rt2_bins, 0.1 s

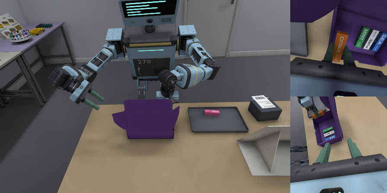R 654 -237 249, 8 73 -68, 99 -16 -5, 49. L 568 90 114, 0 0 -100, -1 -100 0, 25. Base. Camera 1321 47 782, -80 -8 -60, -5 100 -6

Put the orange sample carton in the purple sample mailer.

0 128 128 128 128 128 128 141 133 117 118 128 128 128 210 128 128 128
